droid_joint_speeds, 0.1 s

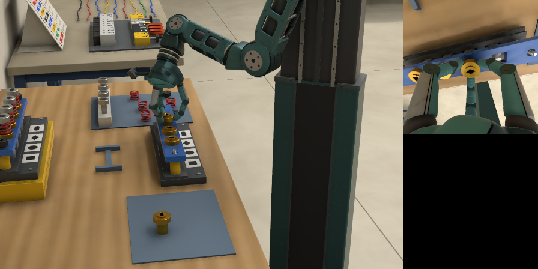R joints 102 14 91 41 -102 100, 69 -388 950, 1 -1 -100, -98 21 -1, 34, tips 0 -26 153, 21 12 152, -23 13 152. Torso joints 832. Base. Camera 1592 364 1627, -84 -36 -40, -38 92 -1

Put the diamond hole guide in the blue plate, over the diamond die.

[0.00, -0.01, -0.08, -0.01, 0.07, -0.06, 0.87, 0.000, 0.000, 0.000, 0.000, 0.000, 0.000, 0.000, 0.000, 0.000, 0.000, 0.000, 0.000, 0.00]
